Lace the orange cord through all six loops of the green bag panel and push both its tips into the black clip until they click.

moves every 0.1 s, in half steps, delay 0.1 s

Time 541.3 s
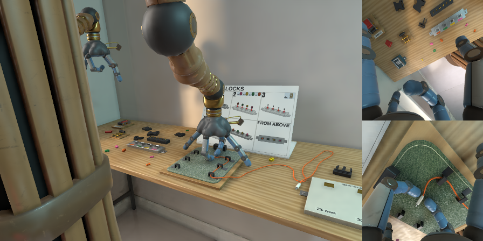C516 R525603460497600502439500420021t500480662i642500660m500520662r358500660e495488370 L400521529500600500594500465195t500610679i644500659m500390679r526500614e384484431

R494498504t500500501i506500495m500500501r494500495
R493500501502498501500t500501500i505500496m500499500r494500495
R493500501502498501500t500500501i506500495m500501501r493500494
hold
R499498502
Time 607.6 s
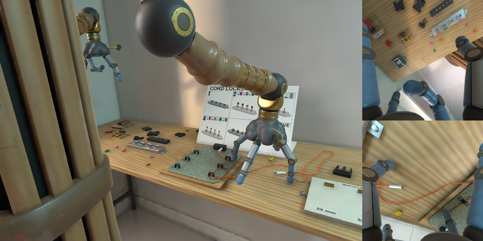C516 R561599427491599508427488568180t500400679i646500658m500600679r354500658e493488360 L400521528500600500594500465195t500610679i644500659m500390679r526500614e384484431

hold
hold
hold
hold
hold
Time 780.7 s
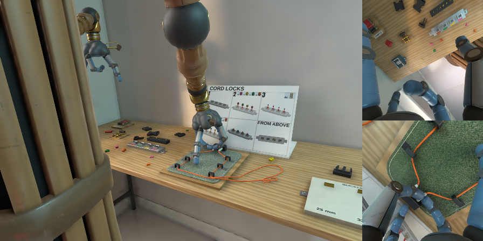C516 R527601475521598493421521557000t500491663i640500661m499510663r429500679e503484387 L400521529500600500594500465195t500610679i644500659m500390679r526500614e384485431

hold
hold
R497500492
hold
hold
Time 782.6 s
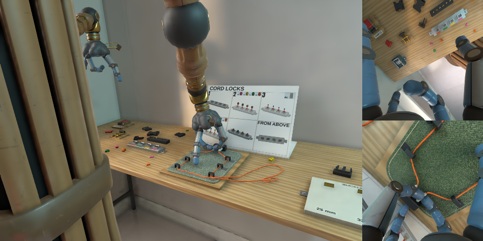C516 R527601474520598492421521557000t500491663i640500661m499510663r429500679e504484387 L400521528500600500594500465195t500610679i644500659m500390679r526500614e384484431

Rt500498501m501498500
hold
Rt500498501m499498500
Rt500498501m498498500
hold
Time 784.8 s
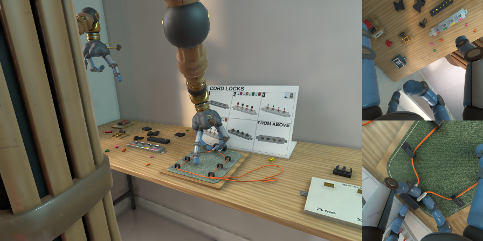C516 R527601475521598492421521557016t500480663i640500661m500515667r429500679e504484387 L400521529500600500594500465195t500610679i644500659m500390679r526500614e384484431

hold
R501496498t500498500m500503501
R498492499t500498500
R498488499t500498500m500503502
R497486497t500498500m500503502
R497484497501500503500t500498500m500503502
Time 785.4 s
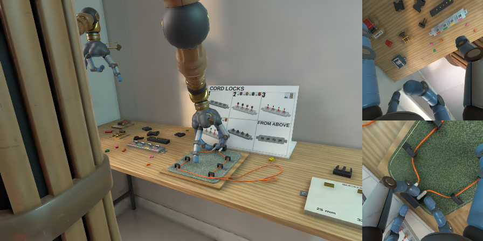C516 R527599475520598492421521557022t500477663i640500661m500518668r429500679e503484387 L400521529500600500594500465195t500610679i644500659m500390679r526500614e384484431

R498482499t500498500m500503502
R498482499501500503500t500498500m500503502
R497484497t500498500m500503502
R497486497501500503500t500498500m500503502
R497484497t500498500m500503502
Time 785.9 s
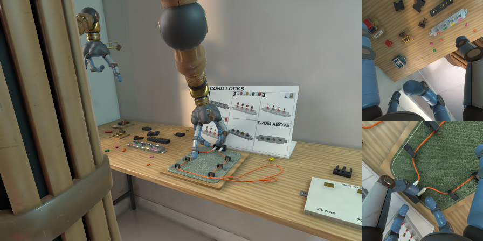C516 R526595475518598493420519558030t500474663i640500661m500523672r429500679e502485384 L400521529500600500594500465195t500610679i644500659m500390679r526500614e384484431

R497484497501500503500t500498500m500503502
R496486494501502503500t500498500m500503502
R497486492501502503500t500498500m500503502
R497486492503502503500t500498500m500503501
R496486494503502503500t500498500m500503501
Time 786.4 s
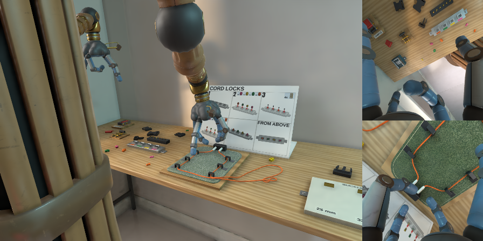C516 R525591474516599494420516559037t500471663i640500661m500527675r429500679e500486381 L400521529500600500594500465195t500610679i644500659m500390679r526500614e384484431

R497486492501502503500t500498500m500503501
R495486491501504503500t500498500m500504501
R494486493t500498500m500504501
R496486494501502503500t500498500m500504501
R497486492501502503500t500497501m500504501
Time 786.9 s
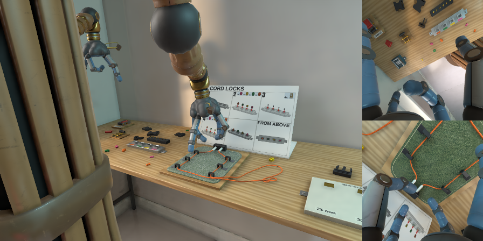C516 R524587473513599496422513561045t500468663i640500661m500532676r429500679e498487377 L400521529500600500594500465195t500610679i644500659m500390679r526500614e384484431

R496488494501502503500t500497502m500504501
R496492494t500498502m500504501
Rt500499502m500504501
Rt500500502m500504501
Rm500504501
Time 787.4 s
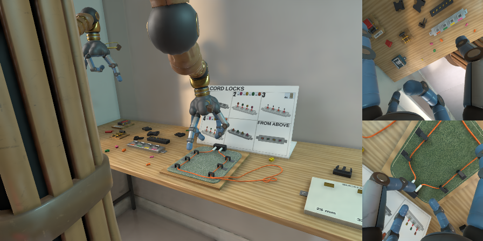C516 R523585472511599496422511562054t500465666i640500661m500538677r429500679e497487375 L400521528500600500594500465195t500610679i644500659m500390679r526500614e384484431

Rt500500502m500504501
Rt500489510m500505501
Rt500488511
Rt500488509m500503501
hold
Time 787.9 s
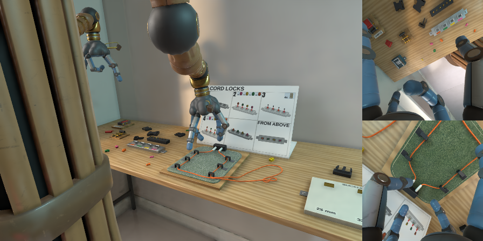C516 R523585472511599496422511562070t500454677i640500661m500543678r429500679e497487375 L400521529500600500594500465195t500610679i644500659m500390679r526500614e384484431

Rt500498501
R499498497502500501500t500499500i506500497m500507500r462500498
R496490490501502503500t500493500m500512500r432500484
R492482482501502503500t500488500m500517500r439500482
R486476475502504505500t500484500m500518500r465500483
R480470468502504505500t500483500m500518500r484500489
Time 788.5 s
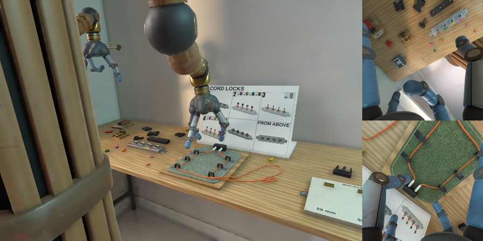C516 R522583470510599497422510562092t500444679i646500657m500555679r371500670e495487373 L400521529500600500594500465195t500610679i644500659m500390679r526500614e384484431

R481468467502504505500t500483500m500518500r490500493
R481468467502506505500t500482500m500519500
R482466469502506505500t500482500m500519500
R482466469500504504500t500482499m500518499
R484466470t500483499m500518499e487498473
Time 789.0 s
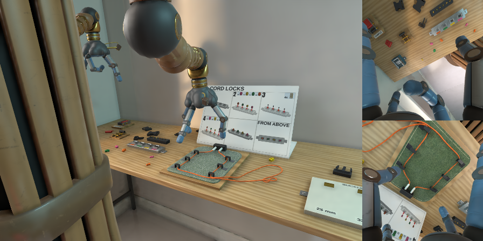C516 R517574462505600500425504566148t500416679i646500657m500583680r354500657e486488362 L400521528500600500594500465195t500610679i644500659m500390679r526500614e384484431

R487464469499502502500t500483500m500518500
R485464468499504502500t500489501m500515500
R485464468499504502500t500493501
R484464470501504503500t500495500
R484464470t500498499
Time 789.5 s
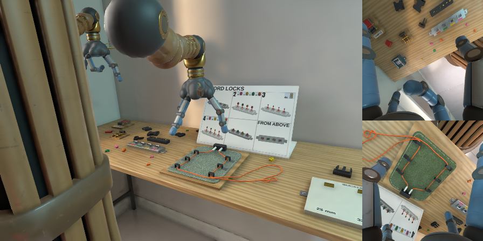C516 R512564454503600500427502569196t500393680i646500657m500609679r354500657e481487354 L400521529500600500594500465195t500610679i644500659m500390679r526500614e384484431

R486464471499504502500
R486466471
R488474476499502502500
R492482482
R497490490
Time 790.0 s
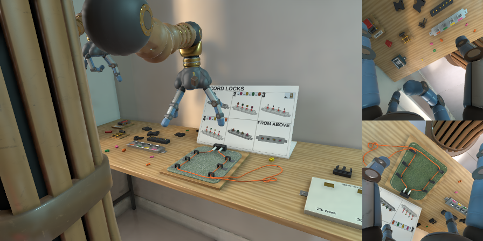C516 R508556447501600501429500571196t500391679i646500657m500610679r354500657e475486347 L400521529500600500594500465195t500610679i644500659m500390679r526500614e384484431

hold
hold
hold
hold
hold
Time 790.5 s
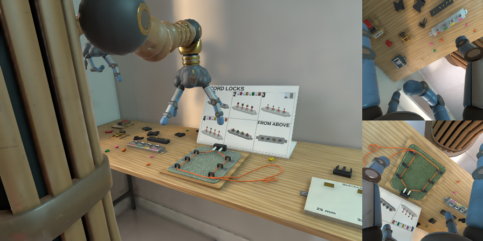C516 R508554446501600500429500571196t500391679i646500657m500610679r354500657e475486346 L400521529500600500594500465195t500610679i644500659m500390679r526500614e384484431

hold
hold
hold
hold
hold
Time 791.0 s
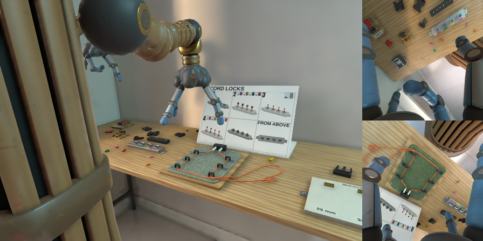C516 R508554445501600500429500571196t500391679i646500657m500610679r354500657e475486346 L400521529500600500594500465195t500610679i644500659m500390679r526500614e384484431

hold
hold
hold
hold
hold
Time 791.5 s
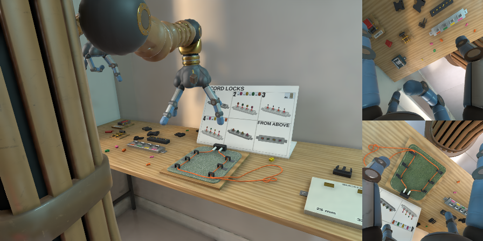C516 R508554446501600500429500571196t500391679i646500657m500610679r354500657e475486346 L400521529500600500594500465195t500610679i644500659m500390679r526500614e384484431

done
